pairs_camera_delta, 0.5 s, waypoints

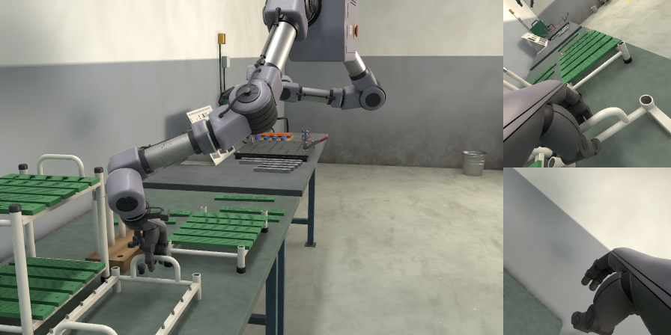R -87 -214 1948, -62 74 25, -78 -61 -14, 43, tips 15 18 124, 23 76 125, 5 76 125, -11 40 66, -27 38 59. L -224 219 1213, 0 98 21, -19 21 -96, 26, tips 15 -26 124, 22 -67 125, 5 -66 125, -11 -40 66, -27 -37 60. Base. Camera 556, 0 -98 -21

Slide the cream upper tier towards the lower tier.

R: grip=+1 thumb thumb_x=+0 thumb_y=+0 thumb_z=+0 index index_x=+0 index_y=+1 index_z=+0 middle middle_x=+0 middle_y=+0 middle_z=+0 ring ring_x=+0 ring_y=+0 ring_z=+0 little little_x=+0 little_y=+0 little_z=+1 | L: position x=+0 y=+0 z=+0 grip=-14 thumb thumb_x=+0 thumb_y=-6 thumb_z=+0 index index_x=+0 index_y=+8 index_z=+0 middle middle_x=+0 middle_y=+8 middle_z=+0 ring ring_x=+0 ring_y=+0 ring_z=+0 little little_x=+0 little_y=+0 little_z=+0 | base forward=+0 left=+0 turn_left=+0.0
